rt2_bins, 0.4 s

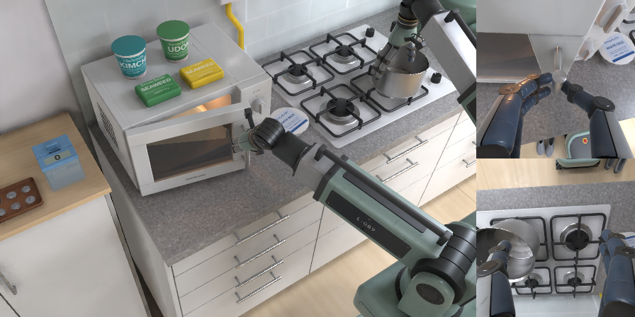R 622 -253 1148, 0 0 -100, 0 100 0, 126, tips 0 -75 146, 12 74 147, -12 74 147. L 639 278 1081, 63 -15 -76, -24 -97 0, 10, tips 0 14 146, 12 -12 147, -12 -14 147. Camera -131 779 2041, 57 -35 -74, -53 -85 -1

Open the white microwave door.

0 128 128 128 128 128 128 0 128 128 128 128 128 128 128 128 128 67 165 128 129 129 82 238 128 128 128 128 128 128 128 129 128
